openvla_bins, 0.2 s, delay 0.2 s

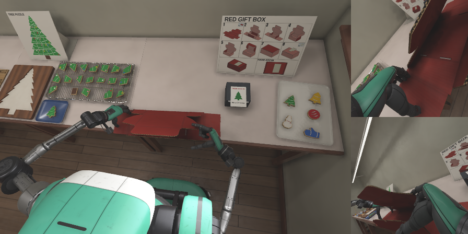R 85 84 877, -94 -5 34, 5 -100 -3, 67, tips 15 -12 123, 15 95 126, 6 44 74, -10 40 66, -21 39 60. L -292 12 1063, 13 36 92, -61 76 -22, 79, tips 15 0 124, 21 -95 125, 4 -93 125, -12 -95 122, -27 -94 107. Base. Camera 1764, -12 -37 -92

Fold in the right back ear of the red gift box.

128 138 135 135 128 125 175 128 128 128 128 129 128 128 128 128 128 128 128 128 128 128 128 128 128 128 128 128 170 128 128 128 128 128 128 128 128 128 128 128 128 128 128 128 128 128 128
